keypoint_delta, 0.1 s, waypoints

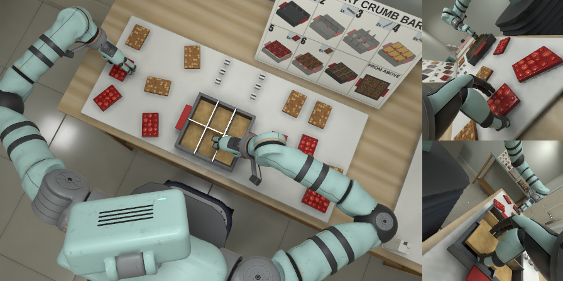R 47 1041 161, 0 100 -1, -91 0 40, 45, tips 13 11 104, 18 68 105, 3 69 105. L -283 1084 432, 0 100 0, -89 0 45, 57, tips 12 -4 104, 17 -74 105, 3 -74 105. Base. Camera 1112, 0 98 18, 100 0 0

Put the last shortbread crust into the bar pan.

R500500499487501507513500496t501514498i499491499m500495499 L501501499494499504502500500t500500500i500500500m500500500 B500501501
